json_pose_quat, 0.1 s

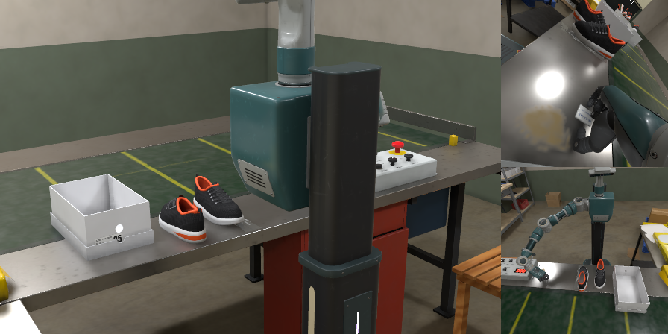R 558 -418 -4, 0 0 -100, 18 98 0, 27, tips 16 18 107, 16 76 107, 6 44 74, -10 40 66, -21 39 59. Camera -922 753 696, 79 -53 -31, -56 -83 -1
{"arm": {"position": [0.558, -0.418, -0.004], "rotation": [0.000, -0.089, -0.996, 0.001], "gripper": 0.027, "thumb": [0.016, 0.018, 0.107], "index": [0.016, 0.076, 0.107], "middle": [0.006, 0.044, 0.074], "ring": [-0.010, 0.040, 0.066], "little": [-0.021, 0.039, 0.059]}}

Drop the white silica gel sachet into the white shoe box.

{"arm": {"gripper": 0.020, "thumb": [0.017, 0.023, 0.106], "index": [0.016, 0.071, 0.107], "middle": [0.006, 0.044, 0.075]}}
